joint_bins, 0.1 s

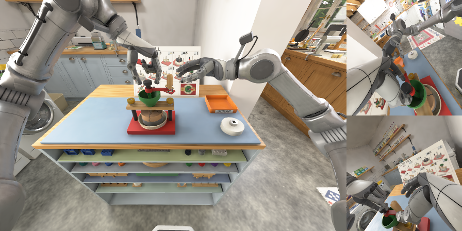R joints 58 56 -25 111 -91 49 -102, 553 -25 234, -14 93 -34, 99 15 0, 48, tips 13 18 134, 26 83 135, 6 82 136, -11 44 72. L joints 79 54 -27 114 110 -90 4, 532 97 222, 1 0 -100, -17 98 0, 26, tips 14 -21 134, 16 -80 135, 7 -47 80, -11 -44 71. Torso joints 555. Camera 141 1 385, 77 1 -63, 2 -100 0

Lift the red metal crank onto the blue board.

128 128 128 128 127 128 129 119 128 128 128 128 128 128 128 128 128 128 128 128 128 128 128 128 128 128 128 63 128 128 128 128 128 128 128 128 128 128 128 128 128
